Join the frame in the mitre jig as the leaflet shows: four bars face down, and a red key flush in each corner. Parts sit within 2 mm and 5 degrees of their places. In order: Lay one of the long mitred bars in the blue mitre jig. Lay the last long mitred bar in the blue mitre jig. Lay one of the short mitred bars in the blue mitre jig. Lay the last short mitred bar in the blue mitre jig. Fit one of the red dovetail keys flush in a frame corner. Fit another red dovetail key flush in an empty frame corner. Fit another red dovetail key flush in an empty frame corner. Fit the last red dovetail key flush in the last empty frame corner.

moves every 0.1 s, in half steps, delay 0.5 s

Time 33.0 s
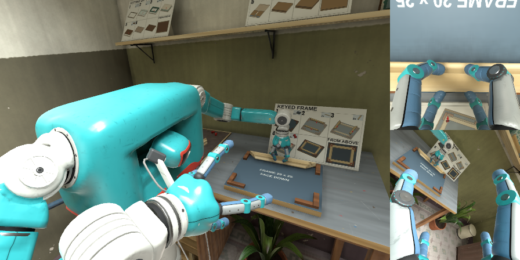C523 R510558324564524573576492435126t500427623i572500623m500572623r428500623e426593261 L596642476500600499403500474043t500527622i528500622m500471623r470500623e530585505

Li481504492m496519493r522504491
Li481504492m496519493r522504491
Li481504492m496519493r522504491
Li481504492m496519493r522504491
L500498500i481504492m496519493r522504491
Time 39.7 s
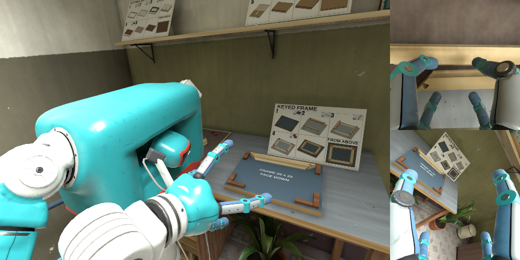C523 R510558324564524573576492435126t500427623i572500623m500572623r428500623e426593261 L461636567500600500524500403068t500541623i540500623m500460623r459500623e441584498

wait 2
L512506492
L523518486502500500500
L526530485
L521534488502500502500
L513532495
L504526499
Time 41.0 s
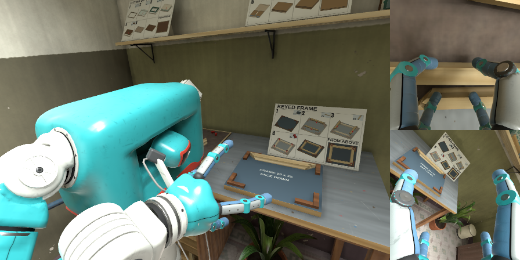C523 R510558324564524573576492435126t500427623i572500623m500572623r428500623e426593261 L467644564499600501524501403068t500541623i540500623m500460623r459500623e442588496

hold
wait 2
L498496500t500492500i492500500m500508500r508500500
L498498502t500488500i488500500m500512500r512500500
Lt500488500i488500500m500512500r512500500
Lt500488500i488500500m500512500r498500500
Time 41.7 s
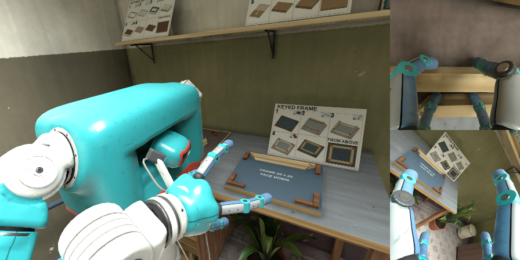C523 R510558324564524573576492435126t500427623i572500623m500572623r428500623e426593261 L467648564499600501524501403068t500541623i540500623m500460623r459500623e444590496

Lt500495498i493500498m500508497r509500497
L500498500t500489495i484500494m500518493r518500493
Lt500485493i477500490m500527488r525500491
L500494500t500488495r520500493
L500480500i479499492m500528489
L500464498i479499492m500525490r518499494
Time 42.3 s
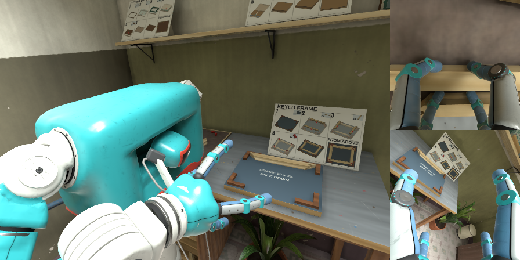C523 R510558324564524573576492435126t500427623i572500623m500572623r428500623e426593261 L466648564499600501524501403053t500532624i533500624m500466624r465500624e444590496

L507442493i479499492r518499494
L521426486i479499492r518499494e487484502
L542416472i479498492m501526490r519498494e492488500
L564414458i479498492m501526490r519498494e495492503
L576420448i479498492m501526490r518498494e501496506
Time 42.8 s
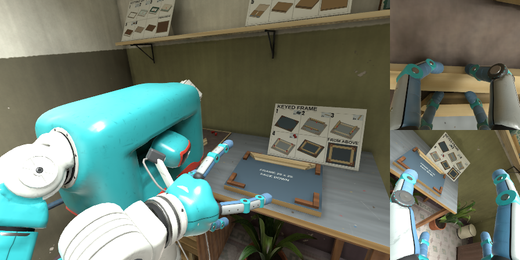C523 R510558324564524573576492435126t500427623i572500623m500572623r428500623e426593261 L467647564499600501524501403049t500528622i531500622m500466624r470500622e443590496

L581428443i479497492m501526490r518498493e510500510
L585438436i479497492m501526490r518497493e518504512
L588450430500500498500i479497492m501526490r518497493e514492519
L591466425i479497492m502526490r518497494e514486523
L588478420i479496492m502526489r518496493e519486528
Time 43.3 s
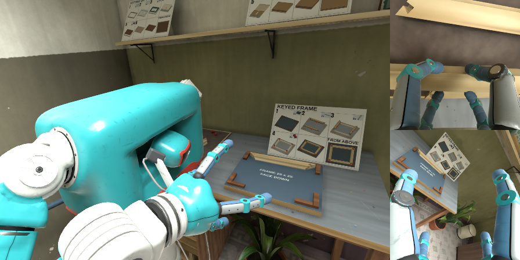C523 R510558324565524573576492435126t500427623i572500623m500572623r428500623e426593261 L475628558499600501524501403049t500528622i531500622m500466624r470500622e440586496

L589488416498508500500i479496492m502526489r518496493e522480533
L585494411498518500500i479496492m502526489r518496493e532486535
L584494409498530498500i479496491m502526489r518496493e544490535
L582496407498538498500i479495492m502526490r518495494e553484541
L578496406500542500500t500490497i479495492m502526490r518495494e565486544
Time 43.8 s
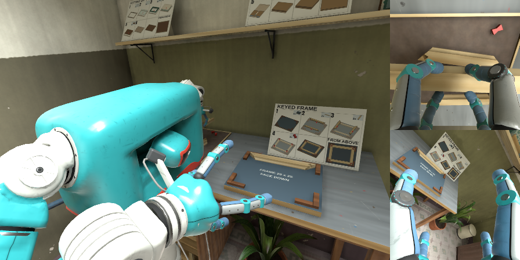C523 R510558324565524573576492435126t500427623i572500623m500572623r428500623e426593261 L498614540499600502524502403049t500528622i531500622m500466624r470500622e444585500

L575496403500546500500i479495492m502526489r518495494e576476548
L571494400498548500500i479495492m502526489r518495494e587476546
L567494399498550500500i479495492m503526489r518495494e599464547
L566496397498552500500i479495492m503526489r517495494e613470537
L562496394498552500500i479495492m503526489r517495494e625464529
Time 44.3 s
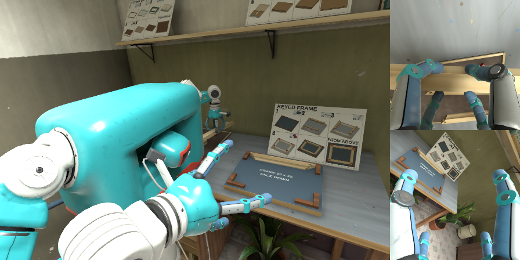C523 R510558324565524573576492435126t500427623i572500623m500572623r428500623e426593261 L521613517499600501504501400049t500528622i531500622m500466624r470500622e454581510

L559494392498552498500i479494492m503526489r517494494e635458517
L555496391500550498500t500491497i479494492m503526489r517494494
L553498388498550500500i479494492m503526489r517494494
L551504390498548500500i479494492m503526489r517494494
L545512397498544500500i479494492m503526489r517494494
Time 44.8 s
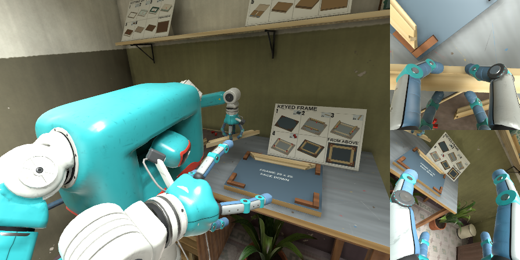C523 R510558324565524573576492435126t500427623i572500623m500572623r428500623e426593261 L540614490499600501460501408049t500528622i531500622m500466624r470500622e479574522

L540520402498540500500i479494492m503526489r517494494e612512443
L536532401498536500500i479494492m503526489r517494494e596548432
L533544399498534498500i479494492m503526489r516493494e582572419
L527550408498530498500t500492497i479493492m503526489r516493494
L522550423500524500500i479493491m503526488r516493494
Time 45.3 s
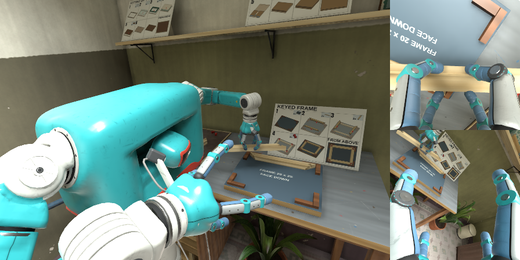C523 R510558324565524573576492435126t500427623i572500623m500572623r428500623e426593261 L555615460499600501423500436049t500528622i531500622m500466624r470500622e517565520

L513544446500516500500i479493491m504526488r516493494
L508534463498510500500i479493492m504526489r516493495
L504518480498506498500i479493492m504526489r516493495
L502504492i479493492m504526489r515493495
Li479493492m504526489r515493495
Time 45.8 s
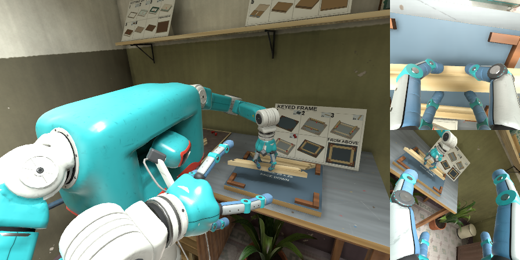C523 R510558324565524573576492435126t500427623i572500623m500572623r428500623e426593261 L564625433500600500406500465049t500528622i531500622m500466624r470500622e542576501

Lt500493498i479493492m504526489r515492495
Li479492492m504526489r515492495
L499510504502498502500i479492492m504526489r515492495
L498528510504494503500i479492492m504526489r515492495
L498532510504494503500i479492492m504526489r515492495
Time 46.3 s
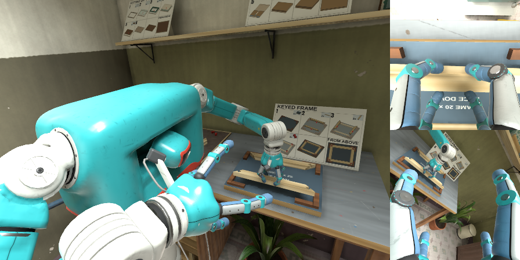C523 R510558324564524573576492435126t500427623i572500623m500572623r428500623e426593261 L567634424500600501403500474049t500528622i531500622m500466623r470500622e545584493

L497524504i479492492m504526489r515492495
L498518500i479492492m504526489r515492495
L498514500i479492492m504527488r515492495
L498510500i479492492m505527488r514492495
L498506500i479492492m505527488r514492495
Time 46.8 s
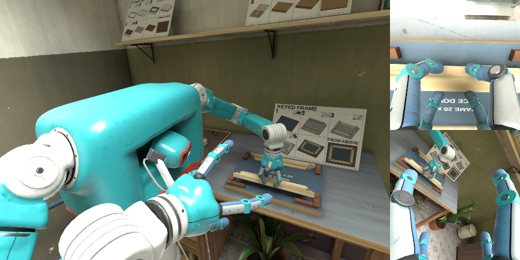C523 R510558324564524573576492435126t500427623i572500623m500572623r428500623e426593261 L567637425499600502404500472049t500529622i531500622m500466623r470500622e545585493

L498504500i479492492m505527488r514492495
L498504500i479492492m505527488r514492495
Li479492492m505527488r514492495
Li479492492m505527489r514492496
L498498500500500500500i479492492m505527489r514492496
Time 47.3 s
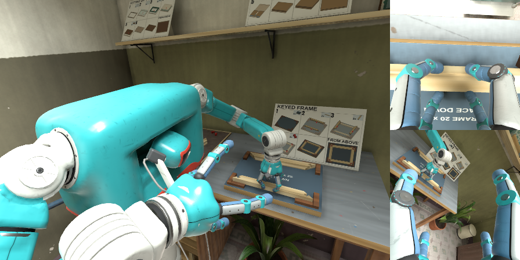C523 R510558324564524573576492435126t500427623i572500623m500572623r428500623e426593261 L567643425498600502404499471049t500529622i531500622m500466623r470500622e544587492

Lt501493498i479492492m505527489r514492496
L498500500t501494498i480496493m502524490r513496496
Lt500497500i491497498m502511497r506497499
L498498502t500501500i501500500m500499500r499500500
Lt500502500i502500500m500498500r498500500
Lt500503500i503500500m500497500r497500500
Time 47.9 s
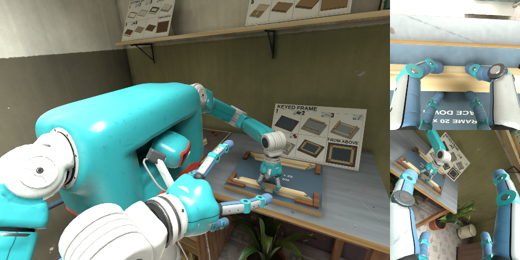C523 R510558324564524573576492435126t500427623i572500623m500572623r428500623e426593261 L566644425499600503405500470050t500529622i531500622m500466623r470500622e543588492

Lt500504500i504500500m500496500r496500500
Lt500509500i508500500m500493500r492500500
Li508500500m500496500r490500500
Li505500500r490500500
Lr492500501
L500496500r498500501
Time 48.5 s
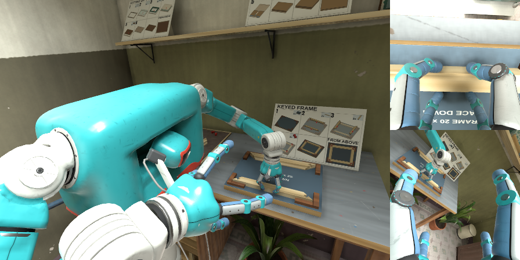C523 R510558324564524573576492435126t500427623i572500623m500572623r428500623e426593261 L566644425499600503404500471054t500531623i533500623m500464623r468500622e543588492

Li500500501r502500501
Lr503500500
hold
L500494500t500501501
L500482500
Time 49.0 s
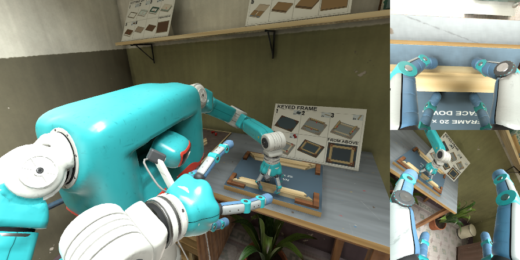C523 R510558324564524573576492435126t500427623i572500623m500572623r428500623e426593261 L566644425499600503404499470067t500540623i541500623m500459623r457500623e543588492

L500464502e504492503
L503452517500494500500
L507446538500488498500
L514446570500476492500
L521450598497466487500e451434580
L520456612498458481500e436424585
L519460616498454479500e427422579
